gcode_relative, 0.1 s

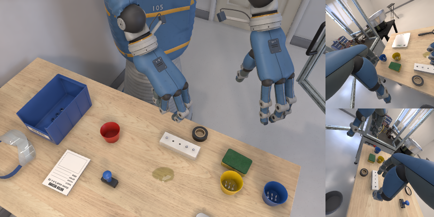R 718 -134 1037, -1 -1 -100, 92 40 -2, 79, tips 27 23 198, 42 128 200, 11 129 199, -18 65 105. L 818 127 1098, 0 0 -100, -100 0 0, 154, tips 26 17 196, 37 -167 198, 7 -168 200, -22 -169 194. Camera 1269 -324 1761, -59 18 -79, 30 95 0

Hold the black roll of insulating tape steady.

T1 G91 G1 X7.0 Y14.1 Z-9.4 A0.0 B0.0 C1.2 S87.8
